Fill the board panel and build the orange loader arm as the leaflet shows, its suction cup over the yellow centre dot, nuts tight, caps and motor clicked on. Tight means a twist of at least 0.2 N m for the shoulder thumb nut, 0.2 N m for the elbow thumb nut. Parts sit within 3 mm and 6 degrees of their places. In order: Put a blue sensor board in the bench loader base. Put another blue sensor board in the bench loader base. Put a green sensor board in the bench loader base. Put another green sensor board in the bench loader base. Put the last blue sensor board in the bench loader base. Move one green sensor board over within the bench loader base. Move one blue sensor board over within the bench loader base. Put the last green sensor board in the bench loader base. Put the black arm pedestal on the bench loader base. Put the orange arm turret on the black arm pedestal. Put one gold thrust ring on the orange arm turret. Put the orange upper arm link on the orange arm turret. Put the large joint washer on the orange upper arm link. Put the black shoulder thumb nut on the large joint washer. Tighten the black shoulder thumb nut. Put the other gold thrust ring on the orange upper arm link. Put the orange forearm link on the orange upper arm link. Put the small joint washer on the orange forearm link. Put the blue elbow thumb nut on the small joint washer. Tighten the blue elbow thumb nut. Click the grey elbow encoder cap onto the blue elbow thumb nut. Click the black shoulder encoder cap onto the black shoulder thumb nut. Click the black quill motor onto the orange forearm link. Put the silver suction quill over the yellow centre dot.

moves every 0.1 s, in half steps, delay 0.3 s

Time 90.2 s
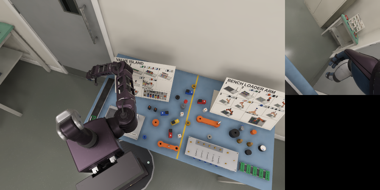C566 R392793412510598519401507515020t513523605i520555605m505556606r492533556l483533550e462711382

B508507540
B505504524
hold
hold
hold
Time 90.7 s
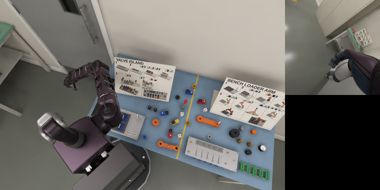C566 R361793400507598521400507497020t513523605i520555605m505556606r492533556l483533550e435711383

hold
hold
hold
hold
hold
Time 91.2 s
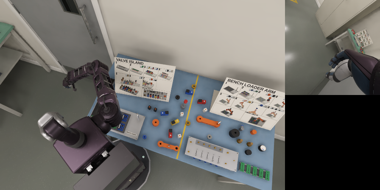C566 R361793400506598521400507497020t513523605i520555605m505556606r492533556l483533550e435711383

R519496513500508500500
R538494530501518502500
R562492546501526504500
R576492558501532504500
R585492566501538504500
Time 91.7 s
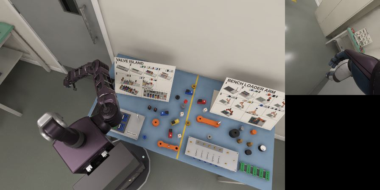C566 R365793403507598521400507503020t513523605i520555605m505556606r492533556l483533550e439710384

R588492569501540504500
R588494569501538502500e562496506
R586494570501538502500e554494505
R586494568503538503500e552498501
R583498567503536503500
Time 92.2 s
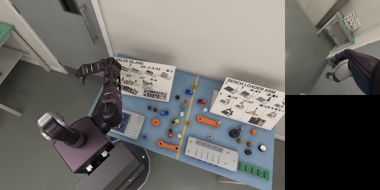C566 R386791420510598518406503534020t513523605i520555605m505556606r492533556l483533550e456710387

R574502559502532501500
R562506546502528501500
R541508531502518501500
R527510519501512502500
R511508507
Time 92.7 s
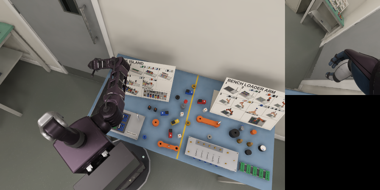C566 R404791436513598516419501559020t513523605i520555605m505556606r492533556l483533550e466711387

hold
hold
hold
hold
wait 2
R496496487498492501500
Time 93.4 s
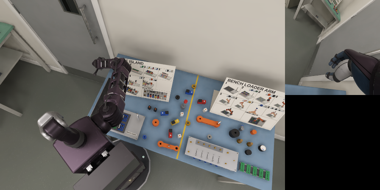C566 R409793440513598516424500565020t513523605i520555605m505556606r492533556l483533550e467712387

R490492474497482503500
R486490462495474504500
R484490455493468504500
R481490451491464505500
R478488448491462505500
R478488448489462503500e506490500
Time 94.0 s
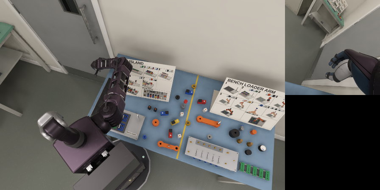C566 R407792433508599514414500551020t513523605i520555605m505556606r492533556l483533550e470710387

R480490448489462503500
R480488448489462503500
R480488450490464503500
R482490455490466501500
R484492461492472500500
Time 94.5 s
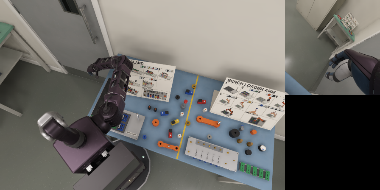C566 R402790422502600507403500523020t513523605i520555605m505556606r492533556l483533550e470708387

R487494472494480500500
R492494481496486501500
R497496489
hold
hold
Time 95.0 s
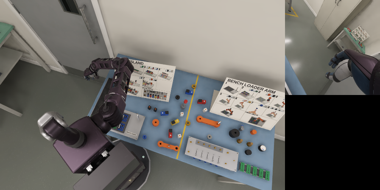C566 R398788413500600500400500498020t513523605i520555605m505556606r492533556l483533550e471712387

hold
B500502499
B501509495
B502518489
B504528482
B505537477
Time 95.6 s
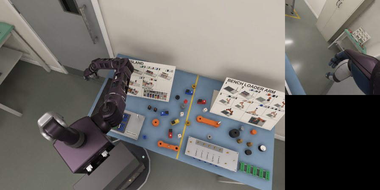C566 R398788412500600500400500498020t513523605i520555605m505556606r492533556l483533550e471712385

B506545472
B507552468
B508558464
B509562462
B510566459
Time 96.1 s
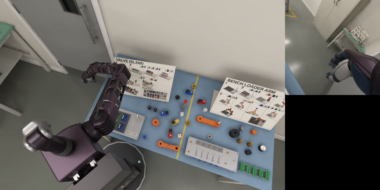C566 R394788405500600500400500504020t513523605i520555605m505556606r492533556l483533550e466712374

B510567458
B510568457
B510567458
R500500500 B510565460
B509561462
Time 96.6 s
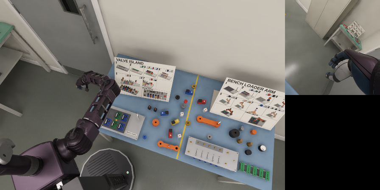C566 R385788390500600500402500521020t513523605i520555605m505556606r492533556l483533550e449712346

B508556465
B507551468
B506544473
B505535478
B504526484
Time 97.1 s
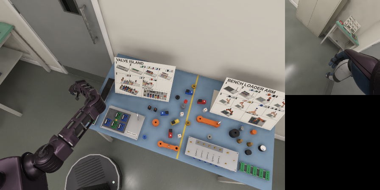C566 R375788379500600500406500535020t513523605i520555605m505556606r492533556l483533550e432712327

B502517489
B501507495
B503502497
B509502495
B517505490
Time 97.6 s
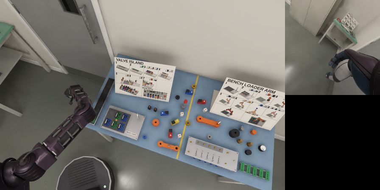C566 R369788375500600500409500541020t513523605i520555605m505556606r492533556l483533550e425712320

B525508485
B532510481
B538512477
B544514473
B549515469
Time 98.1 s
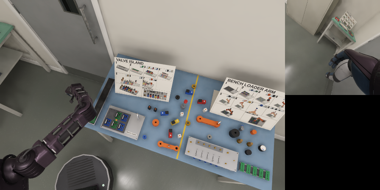C566 R370788380500600500410499543020t513523605i520555605m505556606r492533556l483533550e424712324

B554516466
B559517463
B562518462
B566519460
B568519458
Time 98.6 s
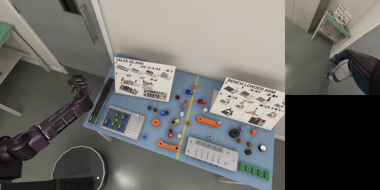C566 R372788398500600500415500553020t513523605i520555605m505556606r492533556l483533550e419712337

B569520457
B568520458
B569520458
B567519459
B566519460
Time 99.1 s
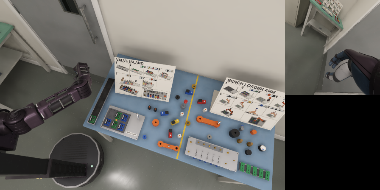C566 R378788425500600500424500565020t513523605i520555605m505556606r492533556l483533550e415712356

B562518462
B557517465
B554516466
B549514469
B543513474
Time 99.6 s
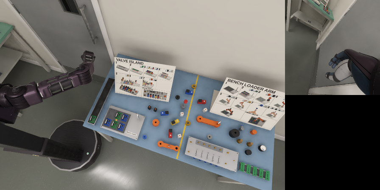C566 R387788450500600500435500576020t513523605i520555605m505556606r492533556l483533550e414712376

B537511478
B530509481
B523507485
B516505490
B508503495
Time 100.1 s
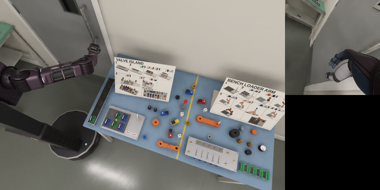C566 R398788468500600500444500583020t513523605i520555605m505556606r492533556l483533550e416712392

hold
hold
hold
hold
hold
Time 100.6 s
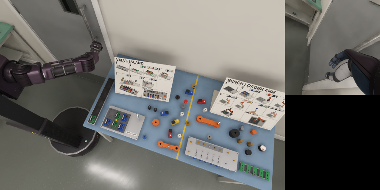C566 R400788471500600500446500584020t513523605i520555605m505556606r492533556l483533550e416712394

R509510487500502500500
R519520473500504500500
R517526474
R508524485
R503516495
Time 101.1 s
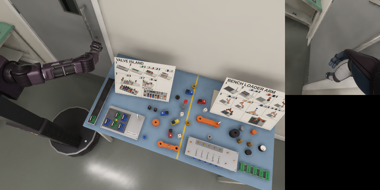C566 R401789469500600500447500585020t513523605i520555605m505556606r492533556l483533550e416713393

hold
hold
hold
hold
hold
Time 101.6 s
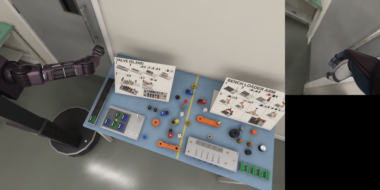C566 R404794467500600500448500585020t513523605i520555605m505556606r492533556l483533550e416715392

hold
R496476499
R496454499
R498440499
R498438499
R498448499
R497464497
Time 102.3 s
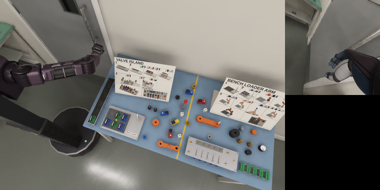C566 R403786467500600500448500585020t513523605i520555605m505556606r492533556l483533550e418711390

R490482482e508480485
R485494465
R482498453
R481498451
R484498461
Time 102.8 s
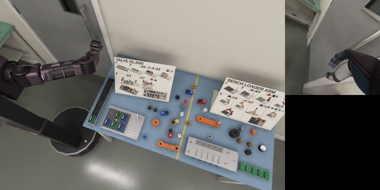C566 R402778464500600500448500585020t513523605i520555605m505556606r492533556l483533550e420705386

R487500472
hold
R494500495
hold
hold
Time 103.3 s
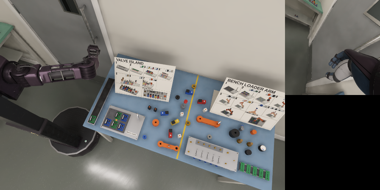C566 R400778455500600500448500585020t513523605i520555605m505556606r492533556l483533550e422703379

hold
B497500500
B489500500
B478499499
B467499498
B456499498
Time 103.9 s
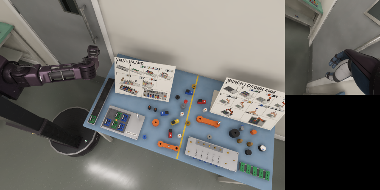C566 R399779455500600500448500585020t513523605i520555605m505556606r492533556l483533550e422703378

B448498498
B442498498
B437498498
B434498497
B434498497
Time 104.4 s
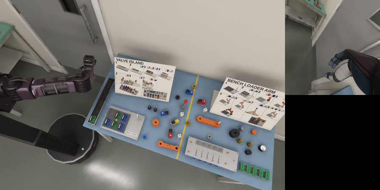C566 R394778429500600500448500586020t513523605i520555605m505556606r492533556l483533550e417703352

B438498498
B441498498
B447498498
B455498498
B465499498
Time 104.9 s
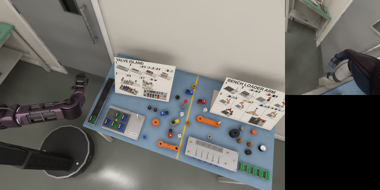C566 R387778397500600500449500586020t513523605i520555605m505556606r492533556l483533550e410703324

B475499499
B486500500
B496498500
B500493500
B499485500
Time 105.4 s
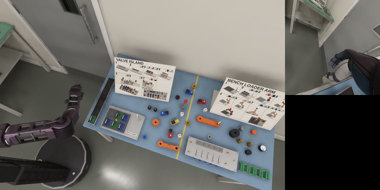C566 R383778377500600500450500586020t513523605i520555605m505556606r492533556l483533550e405703301

B497478500
B496470499
B495464499
B495458500
B494452500
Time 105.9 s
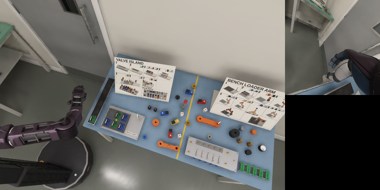C566 R391778374500600500450500586020t513523605i520555605m505556606r492533556l483533550e413703297

B493448500
B493445500
B493443499
B492442499
B492441500
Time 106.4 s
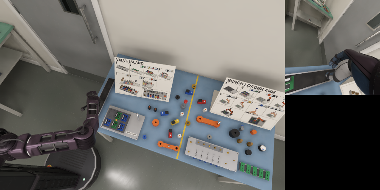C566 R413779364500600500450500586020t513523605i520555605m505556606r492533556l483533550e432703288

B492442500
B493444499
B493446499
R496498501 B493450500
B494455500
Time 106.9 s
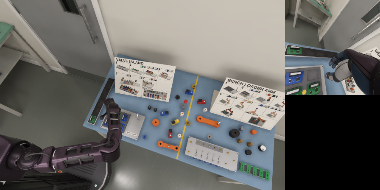C566 R443779351500600500450500587020t513523605i520555605m505556606r492533556l483533550e461703275

B495460499
B496466499
B497474500
B497480500
B498488500
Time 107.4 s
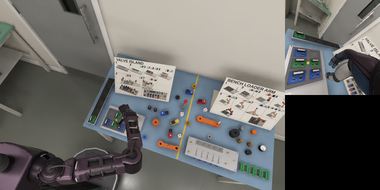C566 R468778340500600500450500587020t513523605i520555605m505556606r492533556l483533550e488703263

hold
hold
hold
hold
hold
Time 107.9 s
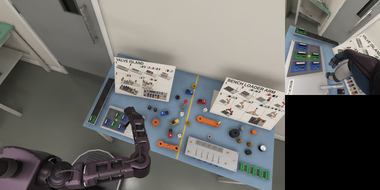C566 R472778338500600500450500587020t513523605i520555605m505556606r492533556l483533550e493703261

R500502515500506500500
R498506536500514500500
R497510557500524500500
R499514571500530500500
R500516577499532498500
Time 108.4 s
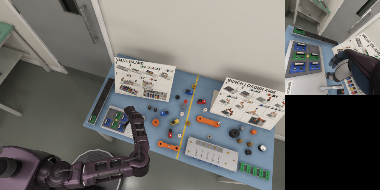C566 R473779340500600500453500588020t513523605i520555605m505556606r492533556l483533550e493704262

R500520575501532498500
R499520567502528499500
R499522552502524499500e476512551
R500520535502516499500
R500518519501508498500
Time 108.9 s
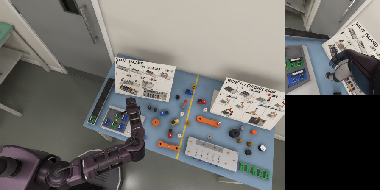C566 R473784359499600500479500598020t513523605i520555605m505556606r492533556l483533550e487707280

R498512507
R498504501500502500500
hold
hold
hold
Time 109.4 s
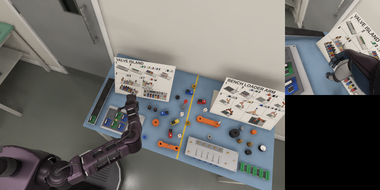C566 R473788365500600500487500599020t513523605i520555605m505556606r492533556l483533550e484709285

B499507500
B496518500
B494531499
B492542499
B490552500
B488558500
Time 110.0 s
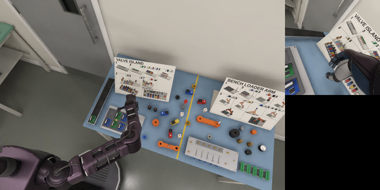C566 R469788365499600500487500599020t513523605i520555605m505556606r492533556l483533550e477709286

B487561499
B487561499
B488559499
B490553499
B491545500
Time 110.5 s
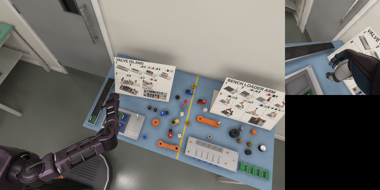C566 R438788368500600500487500599020t513523605i520555605m505556606r492533556l483533550e445709288

B493535500
R503500497500500500500 B496523500
B499510500
B504503500
B512504499
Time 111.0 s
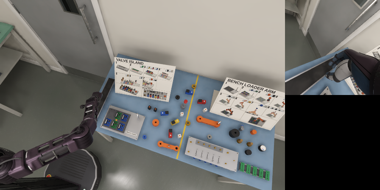C566 R413788370500600500487500599020t513523605i520555605m505556606r492533556l483533550e423709290

B523509499
B532514500
B541518500
B548522500
B554524499
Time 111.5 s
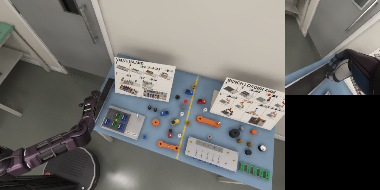C566 R413788374499600501487499599020t513523605i520555605m505556606r492533556l483533550e422709295

B558525499
R498500501 B561526499
B562527499
B561527499
B560526500
